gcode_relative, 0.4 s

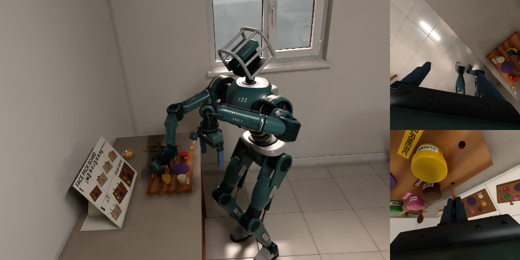R 585 -124 84, 31 -56 -77, 88 47 1, 8. L 470 299 351, 0 0 -100, 0 -100 0, 110. Base. Camera 990 1153 1017, -42 -78 -47, -85 51 -9

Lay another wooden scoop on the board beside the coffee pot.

T1 G91 G1 X-1.3 Y2.5 Z-6.0 A0.0 B0.6 C0.4 S0.0
